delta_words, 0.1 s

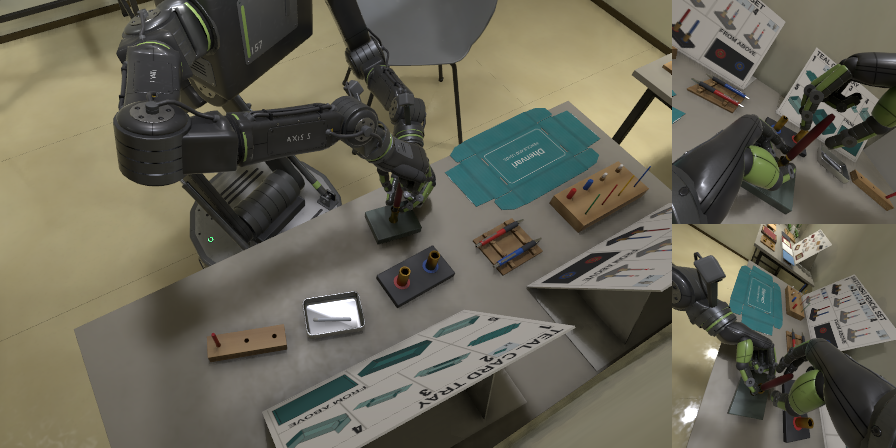R 142 758 581, 0 100 0, 99 0 13, 27, tips 15 26 125, 24 68 126, 6 68 125, -10 41 66, -21 39 59. L 148 831 588, -56 31 -76, -80 0 59, 6, tips 15 -31 124, 16 -62 125, 7 -44 74, -10 -40 66, -21 -39 59. Base. Camera 1640, 2 84 54, 100 -3 0

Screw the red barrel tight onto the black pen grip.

R right 1 down 4 away 1 close 1t500500500i500500500m500500500r500500500l501501499 L right 0 open 1t500500500i500499501m500500500r500500500l500500501 B500500500
